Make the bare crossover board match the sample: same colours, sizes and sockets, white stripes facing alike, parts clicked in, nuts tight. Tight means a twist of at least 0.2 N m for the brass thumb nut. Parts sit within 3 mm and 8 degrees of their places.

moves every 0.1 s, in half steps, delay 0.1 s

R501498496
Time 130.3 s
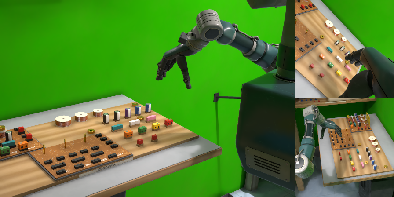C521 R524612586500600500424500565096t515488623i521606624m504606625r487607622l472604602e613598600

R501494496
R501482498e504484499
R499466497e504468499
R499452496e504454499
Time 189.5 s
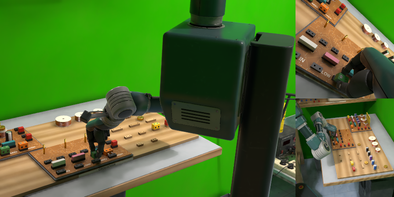C521 R466660552500600500439500580003t515534624i516559626m507545563r490543556l478542551e547628581

hold
R498500499500502500500
R496504501500504500500
R497506501
R500506500
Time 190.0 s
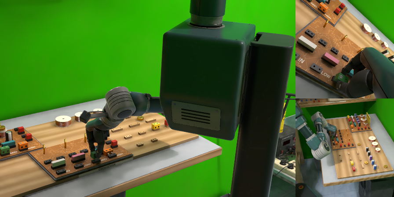C521 R465661552500600500441500580003t515534624i516559626m507545563r490543556l478542551e547629580

R500506500
R501508498
hold
hold
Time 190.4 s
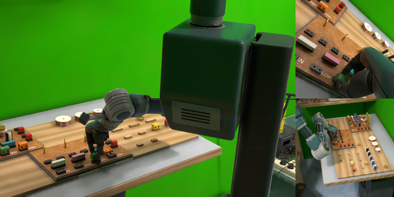C521 R465662553500600500441500581003t515534624i516559626m507545563r490543556l478542551e547629580

hold
R501504498
R501508498
R501512498
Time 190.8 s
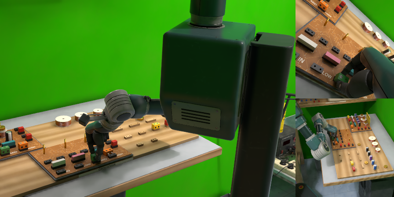C521 R465663553500600500441500581003t515533624i516559625m507545563r490543556l478542551e547629580

R501512498
R501512498
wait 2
R499504497t501509497i501491497
R499498497t500499500i500499500
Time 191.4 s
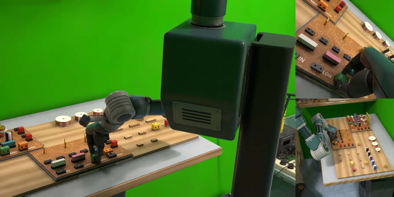C521 R465664553499600500441500581003t515533624i516558625m507545563r490543556l478542551e548629580

R499494497i500501500
R501488498t500499500i500502500
R501476496t500499500i500502500
R501466503t501498500i500503500
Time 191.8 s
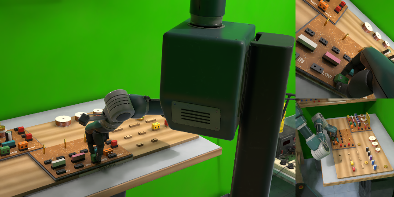C521 R465663553500600500441500581007t515530625i516560625m507545563r490543556l478542551e547629580

R504462527t500495500i499506500m500498503r500499504l501498502
R509464557t500496500m500497505l500499503
R508478591t500498500m500499507r500498507l501498505
R507492614i500502500l500499503
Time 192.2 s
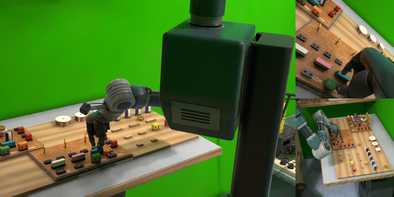C521 R466656558500600500441500581012t515527625i515565625m507543566r490542559l478541553e548625584

R517500628m500500503r500501503e570408563
R531500630m500500502r500500502l500500502e576390563
R545498626m500500502r500500502e578372557
R553496616m500500502r500499503
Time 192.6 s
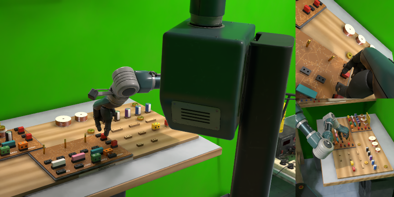C521 R469655584500600500441500581013t515526625i515567626m507543571r490541563l478540556e561608596

R558496594502498501500m500500502r500500501l500500502
R557498575m500500502r500499501
R555498562l501500501e483306534
R562498560m499501501e453296521
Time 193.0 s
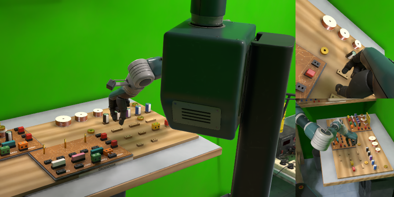C521 R481655605500600500440500580013t515526625i515567626m507542573r490541566l478540559e572578605

R576496563500500500500l501499501
R593496562
R610498555
R621502550
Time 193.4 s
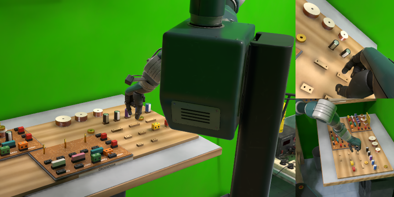C521 R495655618500600500440500580014t515526625i515567626m506543574r490540566l479539560e564543606

R623502548
R609512540500498500500
R580536524
R548554509
